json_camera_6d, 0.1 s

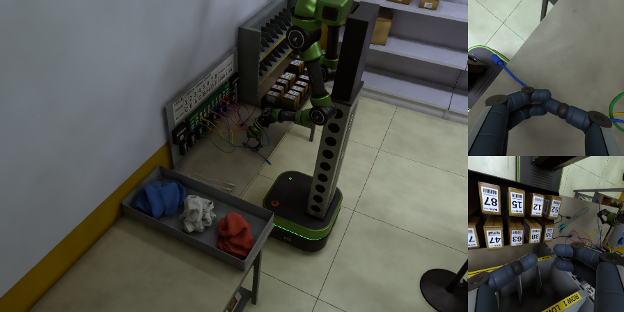R 370 -603 2438, -32 89 32, -20 27 -94, 22, tips 0 -20 130, 12 18 131, -12 19 130. L 103 -30 2219, -11 88 47, -99 -4 -15, 0, tips 0 3 127, 12 -2 129, -12 -4 130. Base. Camera 1490, 1 -74 -67
{"right": {"position": [0.370, -0.603, 2.438], "rotation": [0.927, 0.365, -0.091, -0.199, 0.270, -0.942], "gripper": 0.022, "thumb": [0.000, -0.020, 0.130], "index": [0.012, 0.018, 0.131], "middle": [-0.012, 0.019, 0.130]}, "left": {"position": [0.103, -0.030, 2.219], "rotation": [0.107, 0.481, -0.870, -0.988, -0.043, -0.145], "gripper": 0.000, "thumb": [0.000, 0.003, 0.127], "index": [0.012, -0.002, 0.129], "middle": [-0.012, -0.004, 0.130]}, "base": [0.000, 0.000, 0.000]}

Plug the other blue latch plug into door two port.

{"right": {"position": [0.370, -0.603, 2.438], "rotation": [0.927, 0.365, -0.091, -0.199, 0.270, -0.942], "gripper": 0.022, "thumb": [0.000, -0.020, 0.130], "index": [0.012, 0.019, 0.131], "middle": [-0.012, 0.019, 0.131]}, "left": {"position": [0.103, -0.026, 2.224], "rotation": [0.107, 0.488, -0.866, -0.989, -0.040, -0.145], "gripper": 0.000, "thumb": [0.000, -0.004, 0.122], "index": [0.012, 0.003, 0.126], "middle": [-0.012, 0.002, 0.126]}, "base": [0.000, 0.000, 0.000]}
